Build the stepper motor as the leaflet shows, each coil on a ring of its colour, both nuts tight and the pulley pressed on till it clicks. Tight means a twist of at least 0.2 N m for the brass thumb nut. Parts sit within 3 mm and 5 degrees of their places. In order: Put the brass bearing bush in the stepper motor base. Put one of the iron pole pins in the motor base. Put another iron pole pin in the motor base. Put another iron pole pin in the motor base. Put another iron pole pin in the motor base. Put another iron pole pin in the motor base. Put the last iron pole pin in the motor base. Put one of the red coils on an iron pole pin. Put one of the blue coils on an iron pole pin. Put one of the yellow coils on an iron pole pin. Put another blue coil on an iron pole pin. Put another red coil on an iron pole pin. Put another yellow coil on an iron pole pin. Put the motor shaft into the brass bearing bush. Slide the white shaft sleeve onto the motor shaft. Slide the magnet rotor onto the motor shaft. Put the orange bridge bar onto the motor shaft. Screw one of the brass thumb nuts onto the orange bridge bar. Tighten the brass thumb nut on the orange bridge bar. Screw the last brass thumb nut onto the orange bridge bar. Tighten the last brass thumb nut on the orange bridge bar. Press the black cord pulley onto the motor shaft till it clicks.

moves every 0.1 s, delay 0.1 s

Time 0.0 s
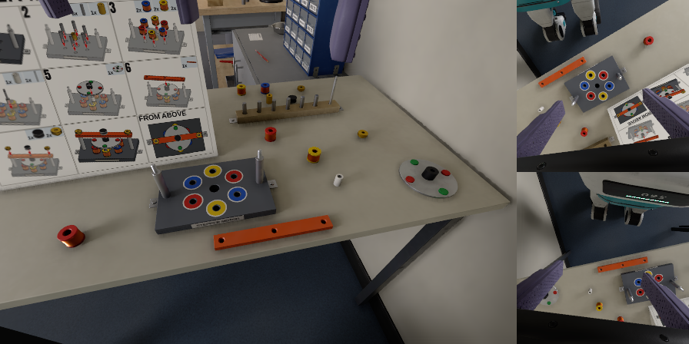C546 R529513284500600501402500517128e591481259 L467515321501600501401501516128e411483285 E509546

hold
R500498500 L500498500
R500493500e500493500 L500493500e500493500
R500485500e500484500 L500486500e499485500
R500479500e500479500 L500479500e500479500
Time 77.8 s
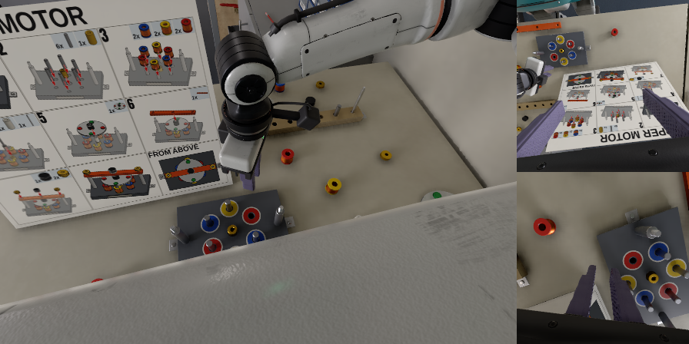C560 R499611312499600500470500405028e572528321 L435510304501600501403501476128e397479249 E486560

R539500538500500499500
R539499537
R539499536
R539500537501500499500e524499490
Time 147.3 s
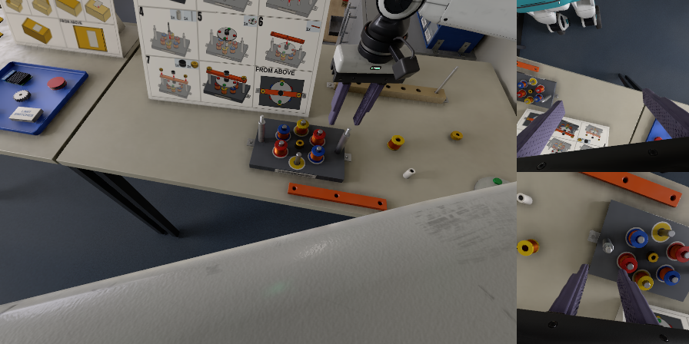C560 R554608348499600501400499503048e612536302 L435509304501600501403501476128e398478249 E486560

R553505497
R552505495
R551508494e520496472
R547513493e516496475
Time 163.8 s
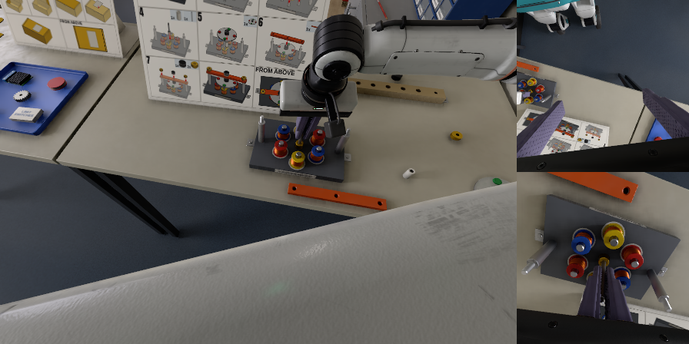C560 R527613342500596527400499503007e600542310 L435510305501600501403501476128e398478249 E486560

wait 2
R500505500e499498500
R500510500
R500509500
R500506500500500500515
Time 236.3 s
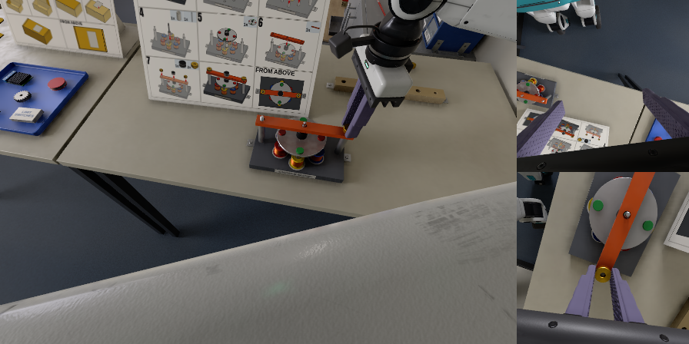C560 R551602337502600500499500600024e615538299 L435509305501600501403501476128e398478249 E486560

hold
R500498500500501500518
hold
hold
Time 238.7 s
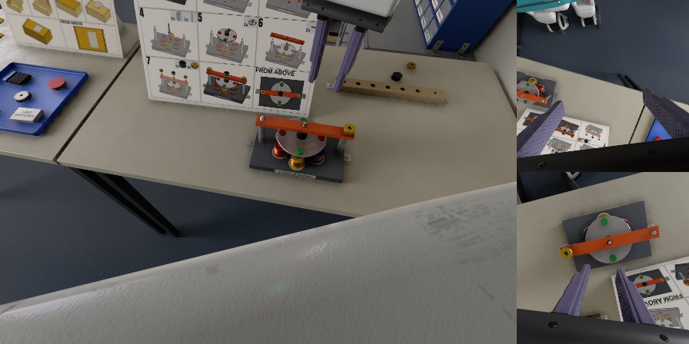C560 R533580349500600500414500551042e597531312 L435510305501600501403501476128e398478249 E486560

R489492508500484500500
R489493507500486500500
R493495504500492500500
hold
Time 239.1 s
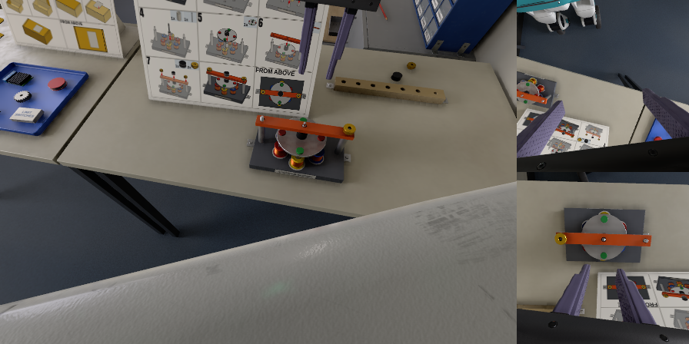C560 R529577352500600500405500530042e591529315 L435510305501600501403501476128e398478249 E486560

R500500500
hold
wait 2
R500501500
hold
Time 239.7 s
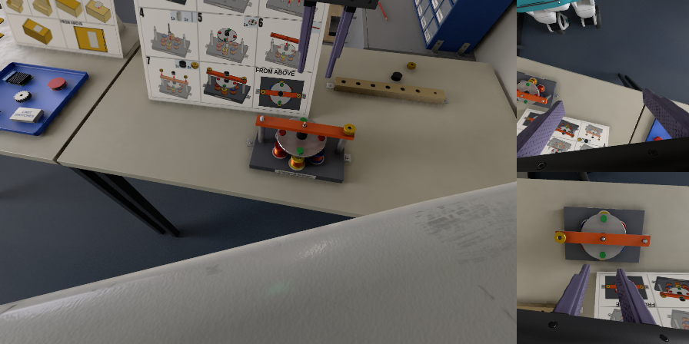C560 R528577352500600500405500530042e590529316 L435510305501600501403501476128e398478249 E486560

hold
hold
B500500497
B499500488
B497500475
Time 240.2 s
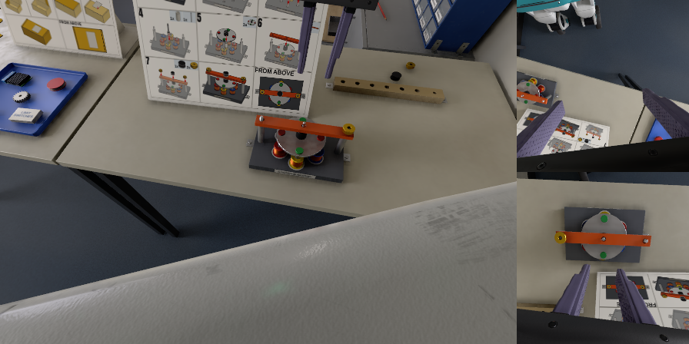C560 R528577352500600500405500530042e590529316 L435510305501600501403501476128e398478248 E486560

R501499500 L501499500 B495500462
L502498500 B494500451
R502499500 B493500442
L501500501 B493501435
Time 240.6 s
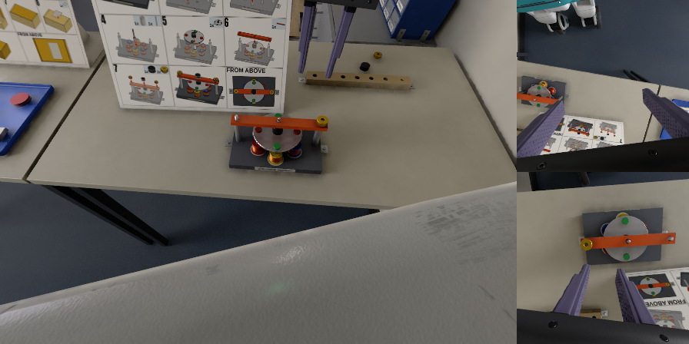C560 R529577353500600500405500530042e588529318 L435509305501600501403501476128e398478247 E486560

B492501429
R500500499 B492501426
B492500426
B492500428
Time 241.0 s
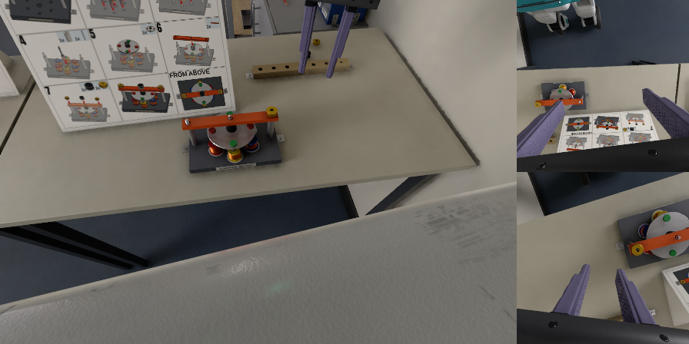C560 R529577352500600500405500530042e588529318 L435509305501600501403501476128e398478246 E486560

B492500432
B493501439
B494501448
R499500500500500500500 B495500459
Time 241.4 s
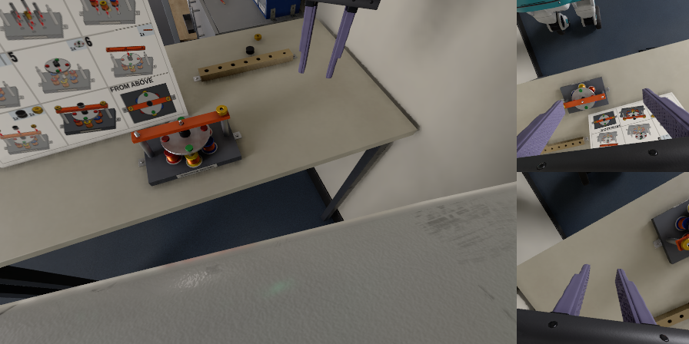C560 R529577352500600500405500530042e589529318 L435509305500600501403501476128e398478247 E486560

B496500470
R499500501 L500500499 B498500483
R498501501 L498501499 B502500494
B510500500
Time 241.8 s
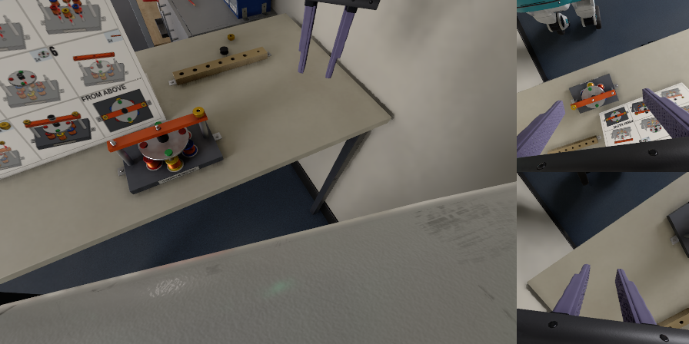C560 R528577353500600500405500530042e590529316 L435509305500600501403501476128e398478249 E486560

B523500501
B536500500
L500502503 B547500500
B555500500
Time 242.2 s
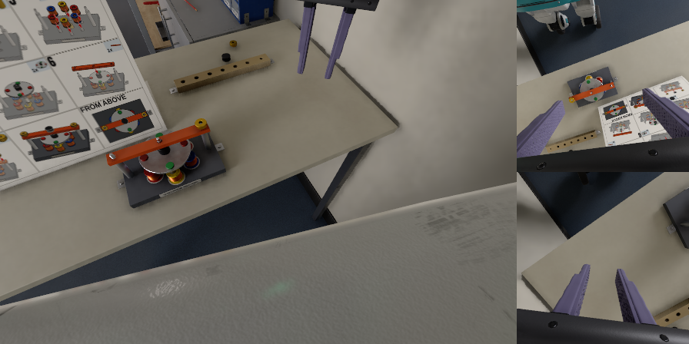C560 R528577353500600501405500530042e591529313 L435509305500600501403501476128e399478247 E486560

B560500500
B561500500
L500500501 B560500500
B556500500
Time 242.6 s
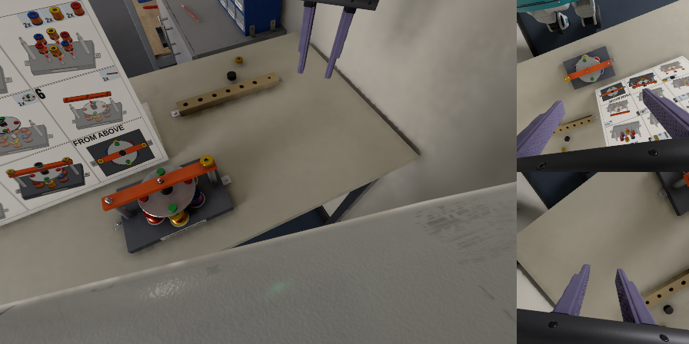C560 R528577353500600500405500530042e591529312 L435510305501600501403501476128e399478245 E486560

B549500500
B539500500
R500499498 B527500500
B514500500
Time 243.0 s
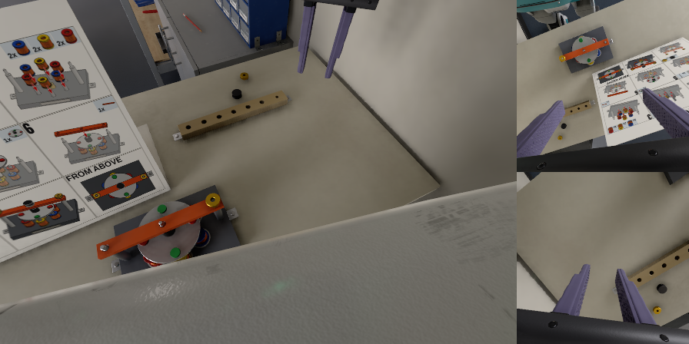C560 R528577352500600500405500530042e591529314 L435510305501600501403501476128e399478247 E486560

B503500502
B498500509
B497500518
B497500528
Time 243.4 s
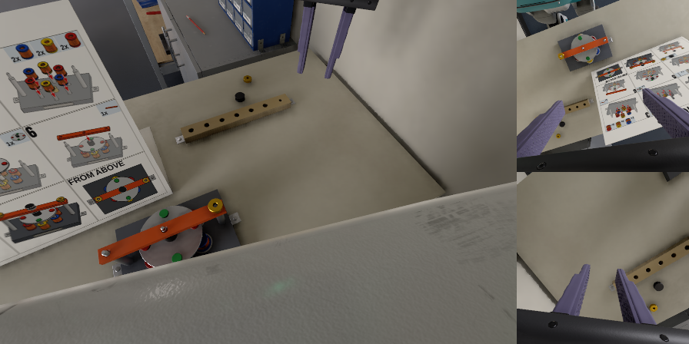C560 R528577353500600500405500530042e591529315 L435510305501600501403501476128e398478250 E486560

R499499501 L498499501 B496500537
R499499500 L499499499 B495500545
B494499552
B494499559
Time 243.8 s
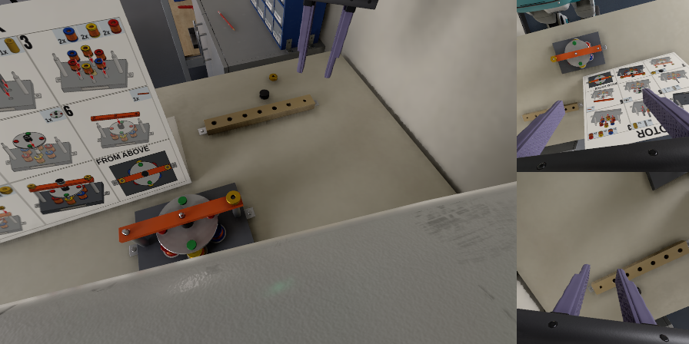C560 R528577353500600500405500530042e592529314 L434509304501600501403501476128e399478251 E486560

R500500500 L500500500 B493500565
R499500500500499500500 L499500500 B492500570
B491499574
B491499578
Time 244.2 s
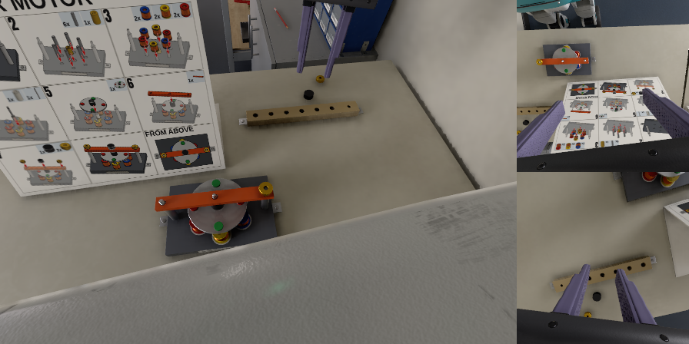C560 R528577353500600500404500529042e593529314 L434509304501600501403501476128e399478252 E486560

B491499579
B491499580
B490500579
B491500577
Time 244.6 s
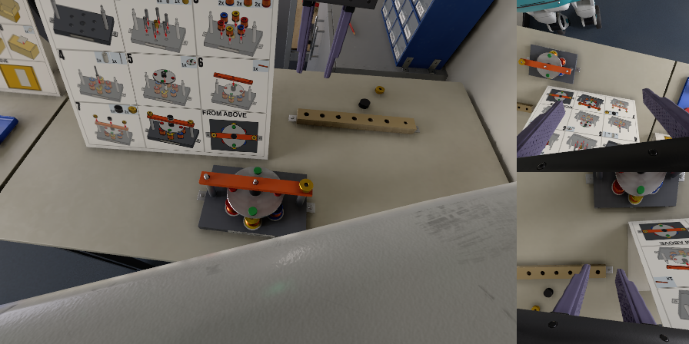C560 R528577352500600500404500529042e593529313 L434509304501600501403501476128e399478252 E486560

B491499574
B492499571
B492500566
B493500560
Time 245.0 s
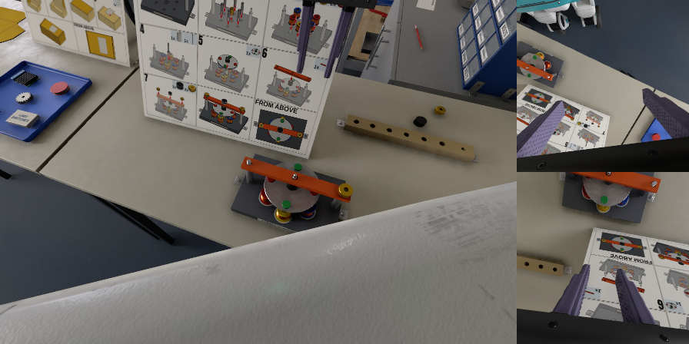C560 R528577353500600500404500529042e592529314 L434509304501600501403501476128e399478252 E486560

B494500553
B495499545
B495500536
R501500500 B496500528
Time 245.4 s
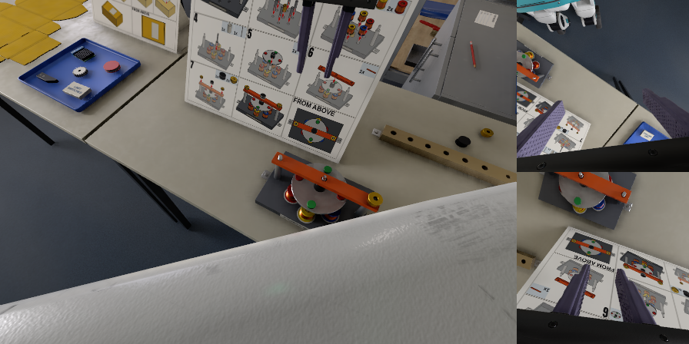C560 R528577353500600500404500529042e591529315 L434509304501600501403501476128e398478250 E486560

L501500500 B498500519
R501500500 B499500510
R502502501500501500500 L502501502
hold
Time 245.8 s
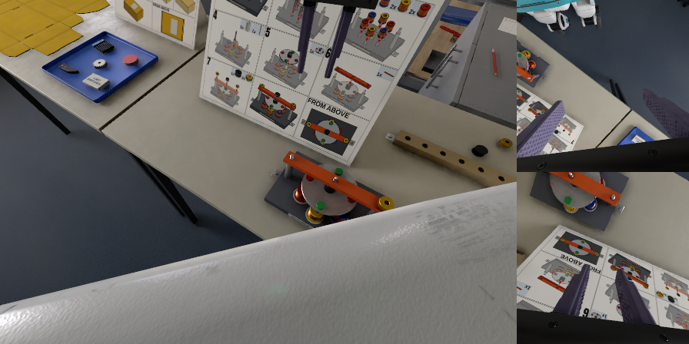C560 R528577352500600500404500529042e590529316 L435509305501600501403501476128e398478249 E486560

hold
hold
R508492497500496500500e508493496
R518486493500492500500e517486491
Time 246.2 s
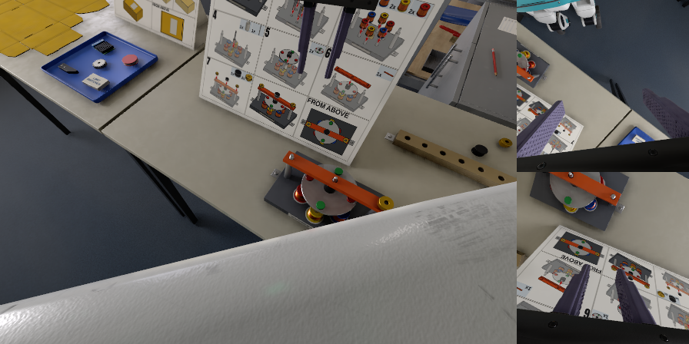C560 R529577352500600500404500529042e590529316 L435510305501600501403501476128e398478249 E486560

R533492488500487500500e530492484
R544502484500483500500
R548510484500482500500
R547515486499482500500
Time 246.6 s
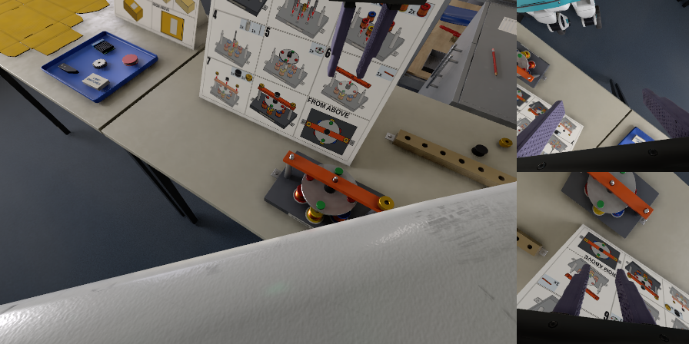C560 R544575347500600501400500508042e603526309 L435509305501600501403501476128e398478249 E486560

R546517486499482500500
R546517486500482500500
R547516487500481499500
R547516488499481499500
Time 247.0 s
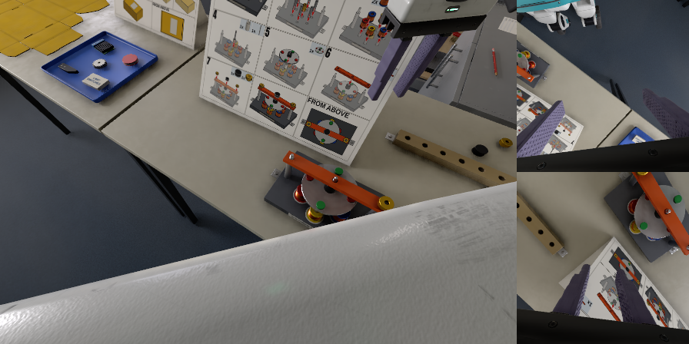C560 R565582340499600501402499480042e619531295 L435510305501600501403501476128e398478249 E486560

R548516489499482499500
R549516491500482500500
R549516492500481500500
R548517494500481499500
